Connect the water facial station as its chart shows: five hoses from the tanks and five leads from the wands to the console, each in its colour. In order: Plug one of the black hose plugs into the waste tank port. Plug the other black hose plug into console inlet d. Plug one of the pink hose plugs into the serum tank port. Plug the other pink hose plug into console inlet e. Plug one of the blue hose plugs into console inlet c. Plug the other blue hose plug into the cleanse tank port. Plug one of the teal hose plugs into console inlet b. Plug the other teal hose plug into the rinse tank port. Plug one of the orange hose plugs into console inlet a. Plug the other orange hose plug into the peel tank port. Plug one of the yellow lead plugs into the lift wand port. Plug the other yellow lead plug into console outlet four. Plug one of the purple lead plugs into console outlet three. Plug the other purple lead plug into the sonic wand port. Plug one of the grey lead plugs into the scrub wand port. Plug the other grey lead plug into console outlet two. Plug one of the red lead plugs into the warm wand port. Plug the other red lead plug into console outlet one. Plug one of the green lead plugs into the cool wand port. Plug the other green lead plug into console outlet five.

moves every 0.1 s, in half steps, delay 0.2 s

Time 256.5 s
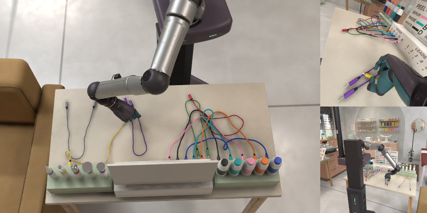C564 R461940458514597521582500443013t518527606i517567608m506543574r490540566l478539559e491833439

R501512503e499510502
R501504503500500500500e499506502
hold
hold
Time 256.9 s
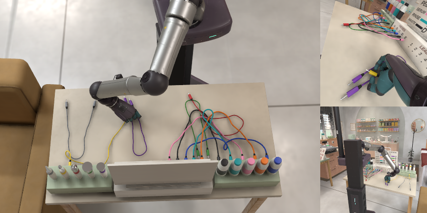C564 R461945459512597519582501443013t518527606i517567608m506543574r490540566l478539559e491837440

hold
Rt500502500i500497500
Rt500505500i501495500
Ri501495500
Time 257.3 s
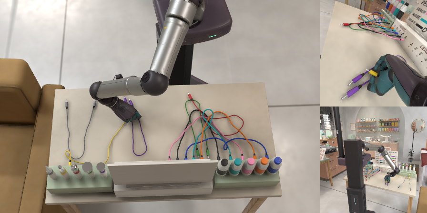C564 R461945459512597519582501443013t518527606i517567608m506543574r490540566l478539559e491837440

Ri501494500
Ri500495500
Rt500501500i500494500
Rt500502500i501494499
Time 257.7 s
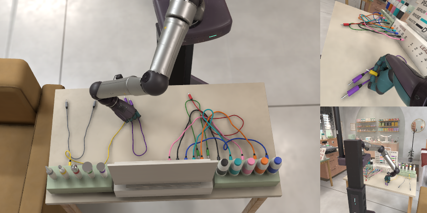C564 R461945459512597519582501443006t518532606i518561608m506543574r490540566l478539559e491837440

Rt500503500i501494499
Rt500501499i500498498
Rt501510495i502490494m500500498r500500498l500500499
Rt502518490i504483489m500500497r500500497l501500497
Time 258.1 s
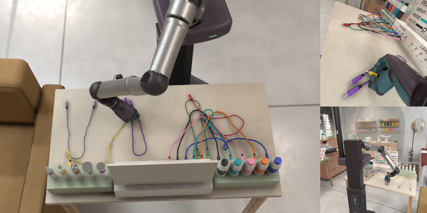C564 R461945459512597519582501443002t517533607i519556608m506543574r490540566l478539559e491837440

Rt503521487i504481486m500500497r500500497
Ri504481486m500500497r500500497l501501497
Rt503521487i505480485m500500497r500500497
Rm500500497r500500497l500500498
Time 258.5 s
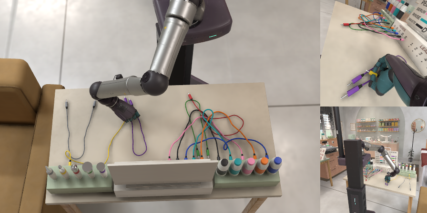C564 R461945459512597519582501443000t518534606i519555608m506544571r490540563l479539557e491837440

Rm500500497r500500497l500500498
R499500502
Rm500500497r500501497l500501498
hold
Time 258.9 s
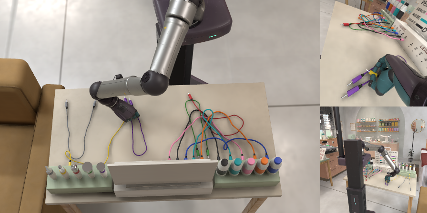C564 R461945459512597519582501443000t518535606i519555608m506544567r490540560l479540554e491837440

hold
Rm500501498r499501499l500501499
R502494501
R503476499
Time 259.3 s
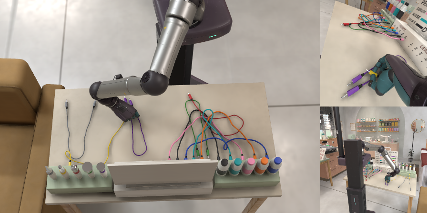C564 R461945459512597519582501443000t518535606i519555608m506544565r490541557l478541552e491837440

R502454494500502500500r500502499
R500424483500512500500
R496406475501526498500
R494400475501544498500
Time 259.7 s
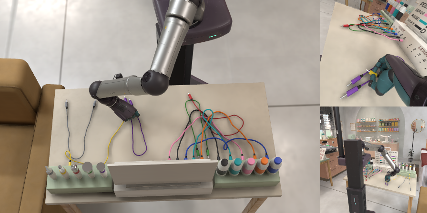C564 R461942459512597519582501443000t518535606i519555608m506545563r490542556l478542551e491835439

R494404481501560496500
R492410487501568496500
R493414489502570494500e496420499
R493416489502572494500e499422502
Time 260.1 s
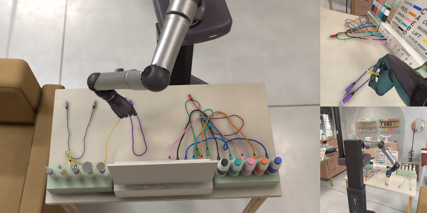C564 R460926454517597516567501426000t518535606i519555608m506545563r490543556l478542551e492821436

R494420487502572494500e511422500
R495428485501572496500e511422504
R496436482501570496500e518424504
R497450478499572496500e525430502
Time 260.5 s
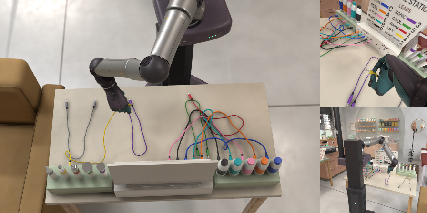C564 R459911451525596508530500405000t518535606i519555608m506545563r490543556l478542551e491807436

R497464471499572496500
R501480466499572496500
R504494459499570496500
R504506453498570495500
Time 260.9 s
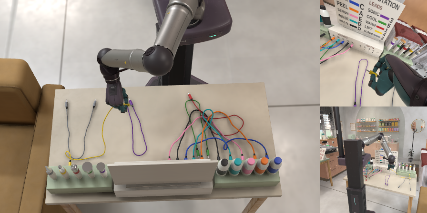C564 R459902447529596497488500401000t518535606i519555608m506545563r490543556l478542551e495795437

R506520447497572497500
R507536443497572497500e555494490
R509550438497572497500e563510484
R511562432498572499500e567526484
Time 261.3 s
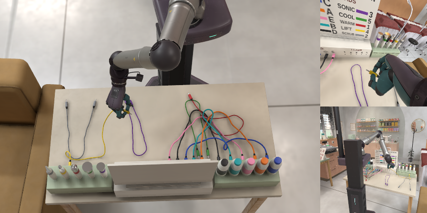C564 R459903438528595484448501415000t518535606i519555608m506545563r490543556l478542551e501788437

R512570426498572499500e579536481
R512576424496572499500
R512580424496572499500
R512580424496570501500
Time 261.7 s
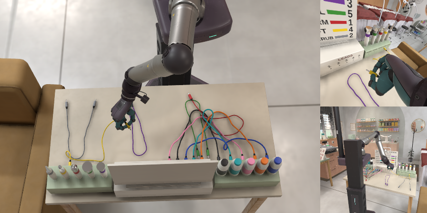C564 R460912426520594472417501444000t519535606i519555608m506545563r490543556l478542551e512791434

R513578426496564501500
R514574431497550501500
R511568440498536499500
R507558450500520500500
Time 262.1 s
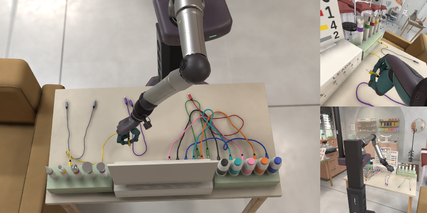C564 R461926412507593464402501482000t519535606i519555608m506545563r490543556l478542551e527802432

R504544463
R503526480
hold
hold
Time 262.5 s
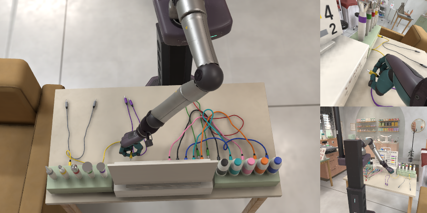C564 R463936403501593462400501499000t519535606i519555608m506545563r490543556l478542551e538816433

hold
Rt501520488
hold
R497500501
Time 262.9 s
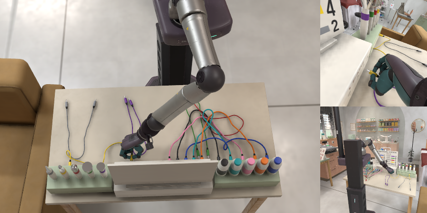C564 R463938402501593463400501499000t519535606i519555608m506545563r490543556l478542551e539818433

R496500501
hold
hold
hold
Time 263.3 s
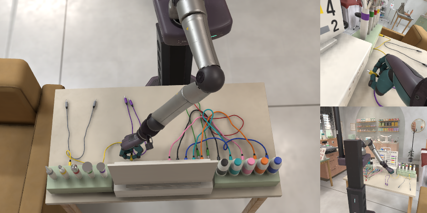C564 R462938402501593463400500498000t518535606i519555608m506545563r490543556l478542551e539819433

R499496497508498501500
R498494495515496499500
R498494493517494500500
R498494493515496501500
R500498494
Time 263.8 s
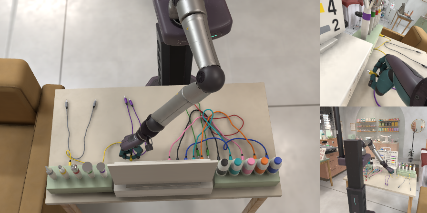C564 R462938401501594466400500497000t518535606i519555608m506545563r490543556l478542551e539818433

R500500494
R501500492
R500498489
R500496489
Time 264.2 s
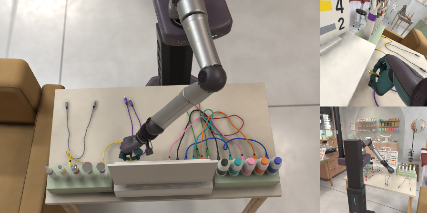C564 R462937400501596472400500496000t518535606i519555608m506545563r490543556l478542551e540819433

R497496490
hold
hold
hold
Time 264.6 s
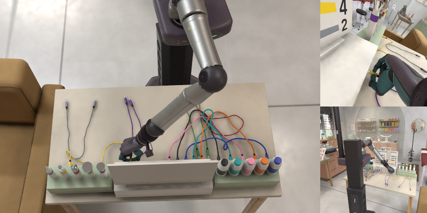C564 R462937398501596473400500496000t517535606i519555608m506545563r490543556l478542551e541819434

hold
hold
hold
hold
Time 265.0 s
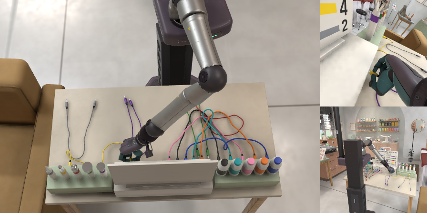C564 R462937398501596473400500496000t517535606i519555608m506545563r490543556l478542551e541819434

hold
R499498496
R501498492
R502498488
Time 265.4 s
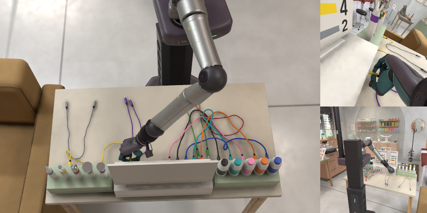C564 R462937398501596473400500496000t517535606i519554608m506545563r490543556l478542551e541819434

R503496486
R503498486
R502496484
R502498482
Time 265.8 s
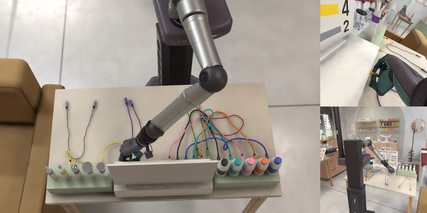C564 R462937397501596473400500496000t516535606i519555608m506545563r490543556l478542551e541820434

R503498480
R504498478
R504496478
R504496478
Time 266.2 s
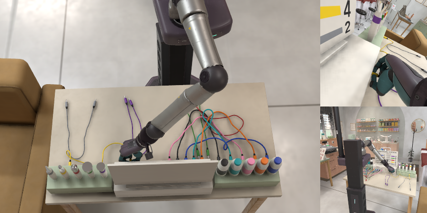C564 R462937396501596473400500496000t515535606i519555608m506545563r490543556l478542551e542821434

R503498484500498500500
R503498491t506520487
R501498496
R499498502
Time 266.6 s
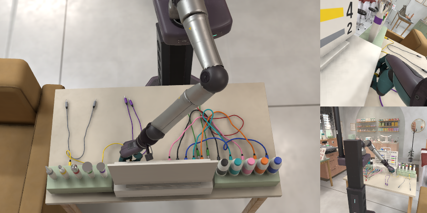C564 R462937395501596473400500497000t515535606i519555608m506545563r490543556l478542551e542821434

R500498506
R500498506
hold
hold
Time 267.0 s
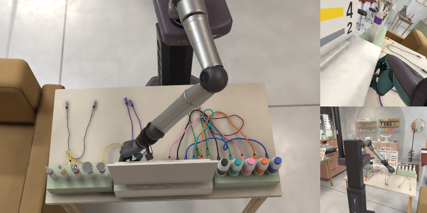C564 R462937395501596473400500496000t516535606i519555608m506545563r490543556l478542551e542820434

Rt504516491i504484489
Rt501506497i501494497
Rt500499500i500501500
R499500504t500497500i500503500
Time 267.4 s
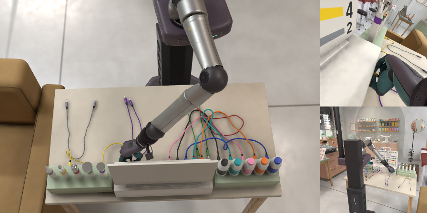C564 R462937396502596473400500495000t517535606i519555609m506545563r490543556l478542551e542820434

Rt500495500i500505500
Rt500491501i499512499m500499505r500498504l501498502
Ri499510499m500498507r500499503l501497503
Rt500498500i499505499m500499507r500498506l500498505
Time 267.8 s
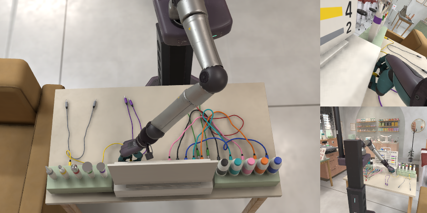C564 R462937396502596473400500495007t517530606i518559609m506545563r490543556l478542551e541820434

Rt500502499m500500506r500499504
Ri500499500r500500504l500500502
Rr500500502l501500502
Rm500500501r500500502e488492498
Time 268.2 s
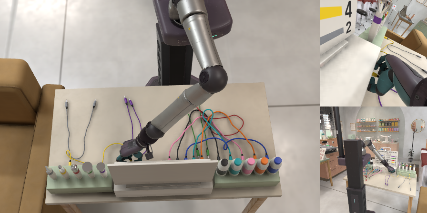C564 R462937396502596473400500495013t517527607i517567608m506543572r490541562l478539556e541820434

Rr500500502l501500502
Rr500500502l500500502
Rr500499501e482488496
Rr500499501
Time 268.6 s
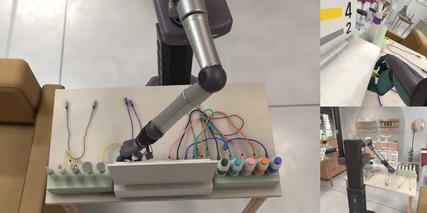C564 R462937396502596473400500496012t517528606i517567608m506543574r490541565l479539559e540819433

Re467478492
Rt501500500e453470490
Re431460490
Re413454493
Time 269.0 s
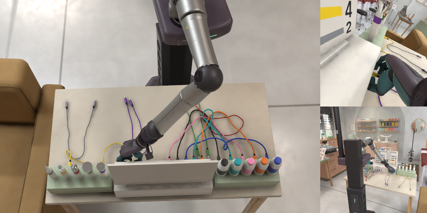C564 R462937396501596473400500495012t517528606i517567608m506543574r490540566l479539560e537817433

Re397452497
Re384456503
Re375464511
Re373474518
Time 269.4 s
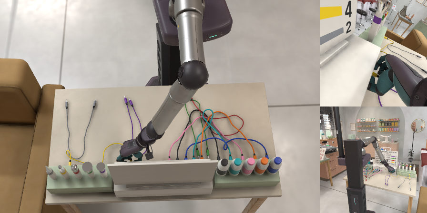C564 R462937396501596473400500496012t518528606i518567608m506543574r490540566l479539560e523809431

Re374484525
Re373494534
Re375504541
Re380514546
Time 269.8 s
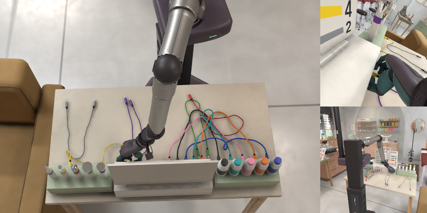C564 R462937396501596473400500496012t518528606i518567608m506543574r490540566l479539560e502804434

Re384524552
R501500503e385534561
R501494503e403534557
R501478504e442506539
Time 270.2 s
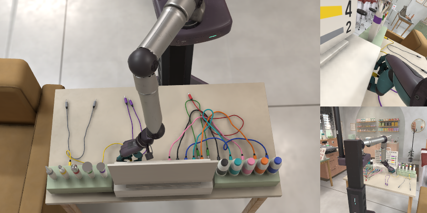C564 R462937396501596473400500495012t518528606i518567608m506543574r490540566l479539560e481805441

R500460513
R499446532498502499500
R500442555498508499500
R499448570498528499500
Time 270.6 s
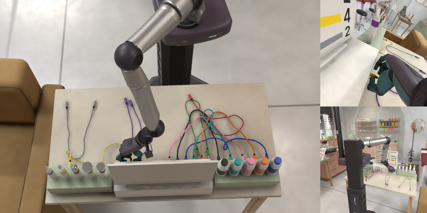C564 R462933397501596473400500495012t518528606i518567608m506543574r490540566l479539560e469807449

R500458572498548499500
R500470566498562499500
R502480560498566499500
R501484556499568502500
